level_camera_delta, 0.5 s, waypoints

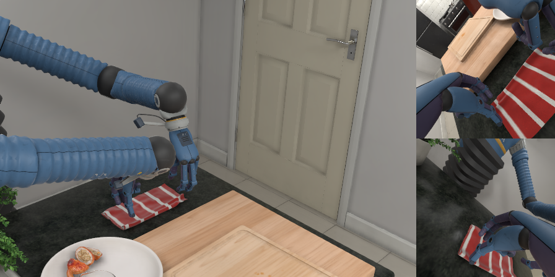R -184 799 1222, -8 99 9, -58 -12 80, 41, tips 15 14 144, 24 70 142, 6 70 142, -9 31 70. L -63 799 1356, -12 98 16, -57 -20 80, 42, tips 15 -13 144, 24 -70 142, 6 -70 142, -9 -32 70. Camera 1777, 1 44 90, 100 -3 0

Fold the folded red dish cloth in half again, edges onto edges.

R530461511485569496501t500499500i500500500m500500501r500501500 L423462540484569494501t500501500i500500500m500500500r500500499
